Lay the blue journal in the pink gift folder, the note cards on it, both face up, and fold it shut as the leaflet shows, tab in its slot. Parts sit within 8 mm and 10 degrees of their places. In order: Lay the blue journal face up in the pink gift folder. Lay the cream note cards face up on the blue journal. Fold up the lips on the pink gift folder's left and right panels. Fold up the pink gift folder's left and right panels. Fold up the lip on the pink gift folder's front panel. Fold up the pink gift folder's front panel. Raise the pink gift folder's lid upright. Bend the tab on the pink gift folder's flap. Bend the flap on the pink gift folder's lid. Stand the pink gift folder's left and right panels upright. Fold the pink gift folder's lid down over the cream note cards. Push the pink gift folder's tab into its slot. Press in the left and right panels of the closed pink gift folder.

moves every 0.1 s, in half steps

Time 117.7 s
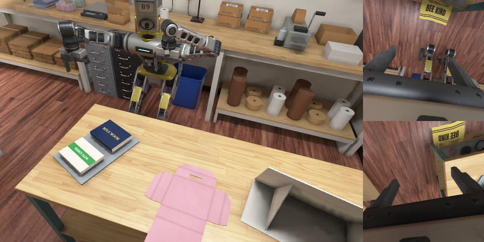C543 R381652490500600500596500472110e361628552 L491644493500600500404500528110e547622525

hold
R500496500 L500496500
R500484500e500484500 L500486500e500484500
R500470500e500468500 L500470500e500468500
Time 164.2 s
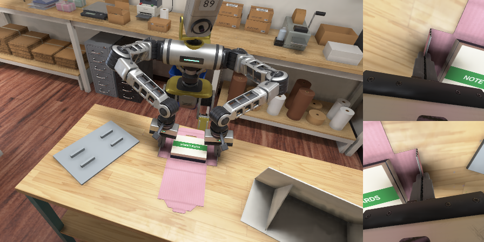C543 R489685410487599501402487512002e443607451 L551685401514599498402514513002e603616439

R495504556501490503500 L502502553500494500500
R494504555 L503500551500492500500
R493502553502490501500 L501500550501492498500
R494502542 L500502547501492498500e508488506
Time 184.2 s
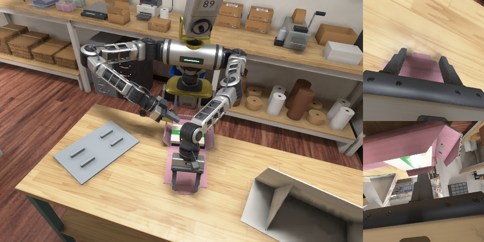C543 R508666430584554496504502600000e406620475 L515680354497591458400500506069e558624436

R506502505505506494500
hold
R500500500
hold
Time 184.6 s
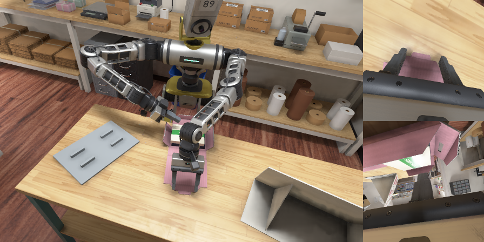C543 R508667430585553495506500600000e406621476 L515680354497591458400500506069e558624436

R503502499 L501502498500500500492
R514514498 L501516494
R527526496 L502530492
R534530495 L501532494
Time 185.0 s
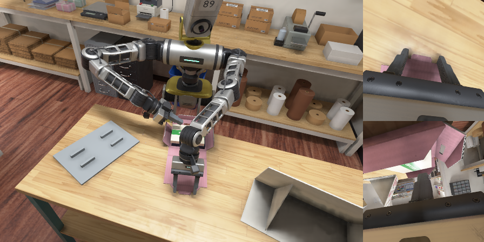C543 R512670430585553495506500600000e408622473 L515684353497591458400500506061e556627436

R532530494 L502522496
R522528496 L498512504
R512524499 L501506507
R505520498 L502506505
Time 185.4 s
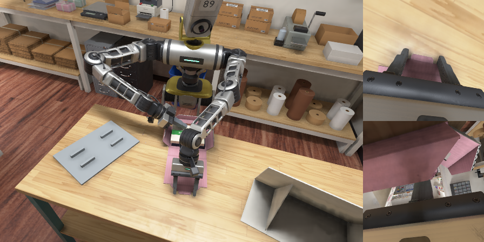C543 R516676429585553495506500600000e412624468 L515687353497591458400500506061e556628436

R503516499 L503508504
R500512500
R500512500501500503500
hold
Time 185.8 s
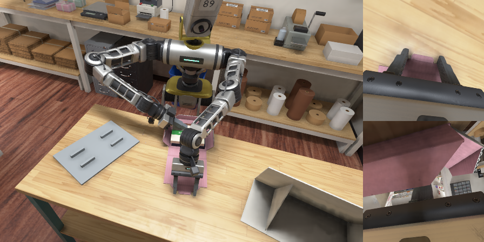C543 R517676429585552494506501600000e412625468 L515687353497590457400500506061e557628436

L501508503502500501482
hold
hold
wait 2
L499510502503500499495
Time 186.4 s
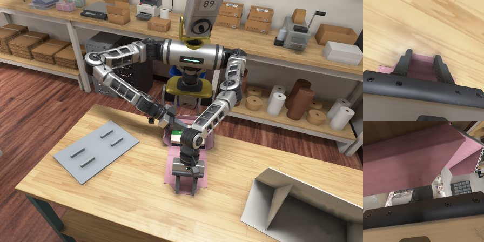C543 R517676429585552494506501600000e412625468 L516687353497590457400500507047e558627435

hold
hold
L497488501491500500500
L496466503481500501500
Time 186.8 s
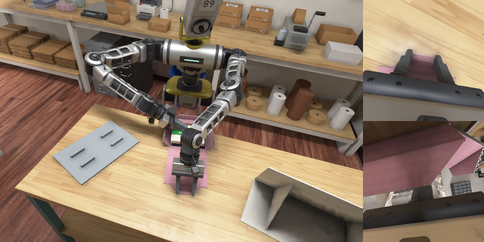C543 R517676429585552494506501600000e412625468 L516686353497589455400500507047e560626435

L499442506472500501500
L502432510468500501500e550420504
L502430517465500502500e543420509
L501432523464500504500
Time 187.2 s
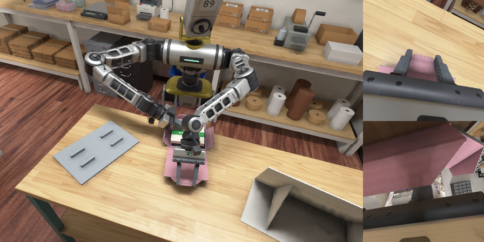C543 R517676429585552494506501600000e412625468 L516672355496576435400500506047e571611435

L501436528464500504500
L501436532464500504500
L504440536463500501500
L506446541463500501500
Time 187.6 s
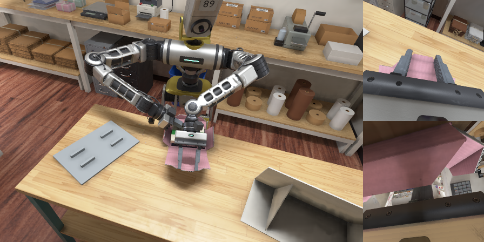C543 R517676429585552494506501600000e412625468 L516659362495554416400500506047e577599439

L505450543465500502500
L505452547465500502500
L505454552464500504500
L506456557464500504500
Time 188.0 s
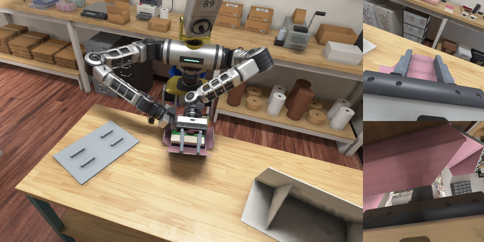C543 R517676429585552494506501600000e412625468 L517647372494528404400500506047e579594441

L507458565465500502500
L507462573465500502500
L505468581470500502500
L504474588475500500500
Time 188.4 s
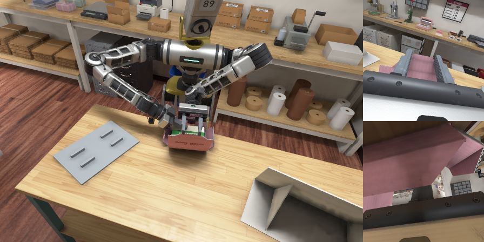C543 R517676429585552494506501600000e412625468 L518638387493501400400499507047e577591443

L506484584479500501500e465486511
L506492571484500501500e453480516
L504500549491500500500e455480517
L504504531496498500500e467488512
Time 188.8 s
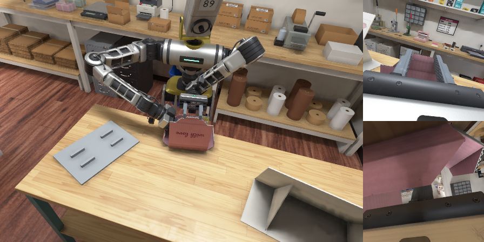C543 R517676429585552494506501600000e412625468 L519634402493487401400499507047e568586446

L502506514498498499500
hold
hold
R480498503502500501500
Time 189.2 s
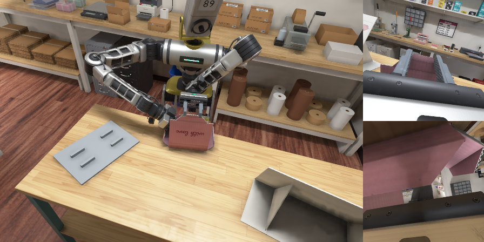C543 R517676429585552494506501600000e412625468 L519634404493485401400499507047e566586447

R460482504501500498514
R439460500501500494509
R427444498500500491500
R423440487499500484507
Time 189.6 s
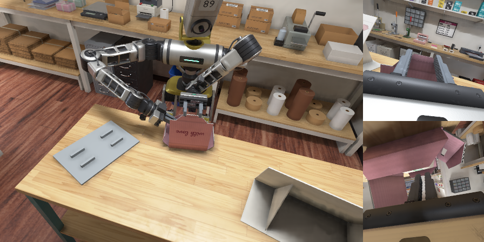C543 R505669429587549494506500600008e404625478 L519634404493485401400499507047e566586447

R431438477498498478516
R437440460497498471500
R444442448498500465510
R458444442498500461500
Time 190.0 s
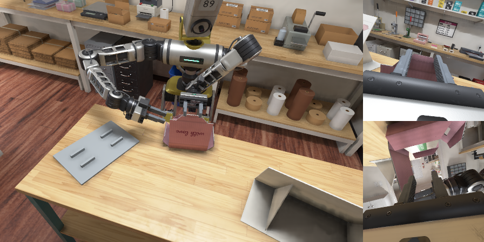C543 R491656421595530494506500600034e400630484 L519634404493485401400499507047e566586447

R477446441497500462500
R506448437498500465500
R531454437499500468500e538520445
R554470453500500478500
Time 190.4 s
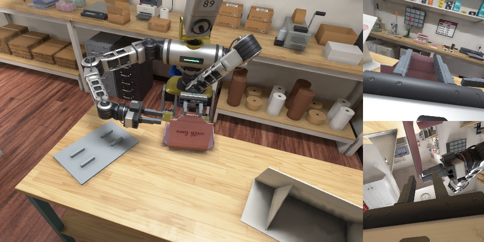C543 R491645408600505495505500600034e406635476 L519634404493485401400499507047e566586447

R565486475
R566494489
R562498494500502500500
R547500497
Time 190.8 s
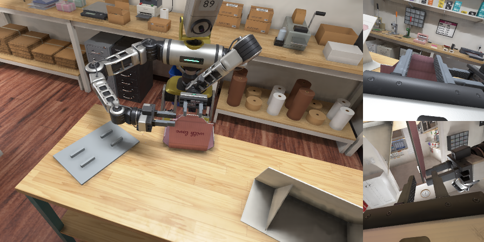C543 R505643405600500494506499600034e412637469 L519634404493485401400499507047e566586447

R530500500
R513500500
hold
hold
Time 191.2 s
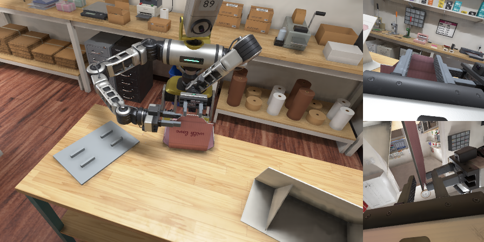C543 R509642405600500494506499600034e413637467 L519634404493484401400499507047e566586447

R500500500500500500466
hold
hold
hold
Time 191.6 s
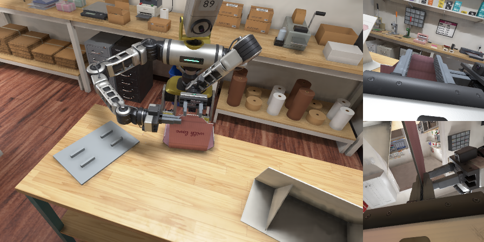C543 R509642405600500494506499600003e413637467 L519634404493484401400499507047e566586447

hold
hold
L500500500500500500500
hold
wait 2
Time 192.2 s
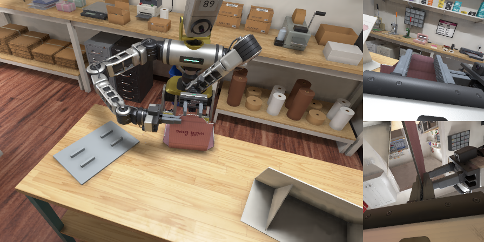C543 R509642405600500494506499600002e413637467 L519633404493484401400499507047e566586447

R500502500 L500500500500500500517
R502502501 L500498500503500499500
L501490503517498498500e517470520
L501482507530498500500e529450535
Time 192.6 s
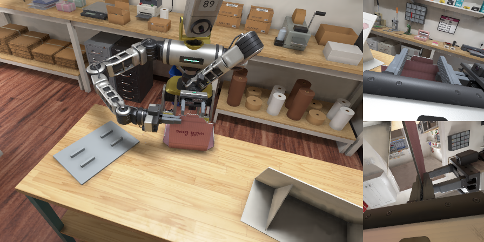C543 R509642405600500494506499600002e413637467 L519632404494492400400499506064e567583448

L503480508532496508500e539458529
L504486502532494517491
L502492496530490520500
L503494495529490522500
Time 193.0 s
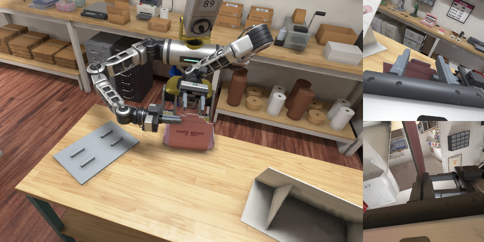C543 R509642405600500494506499600002e413637467 L519629405499514401401487499055e576578452

L502496496528490524500
L502498496527490525494
L500496496527488525500
L500494496528488524500
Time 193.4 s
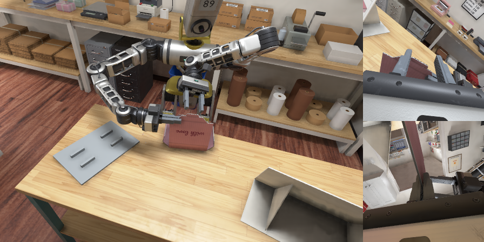C543 R509642405600500494506499600002e413637467 L519628404502534406406470487049e583579452

L499494497528490524500
L499494497528490524493
L499494497528490524500
L499496497528490524500
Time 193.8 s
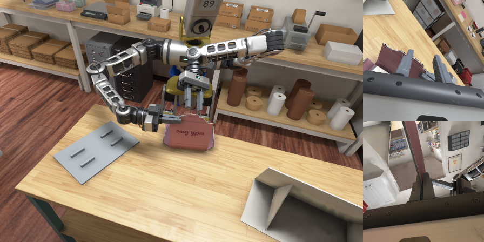C543 R509642405600500494506499600002e413637467 L519627404501554416414458472042e588581451

L499496497528488524500
L499494497528488524495
L499494497526486523500
L500498496528484519500
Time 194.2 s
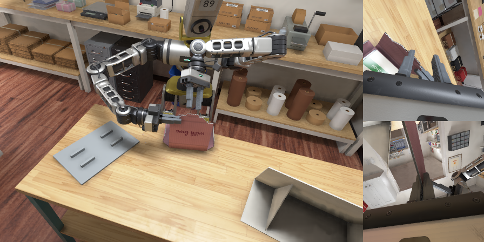C543 R509642405600500494506499600002e413637467 L519626403498570428425451455037e592583450

L502500492527480517500
L501504489527476514496
L501506489527474509500
L501506489527474509500
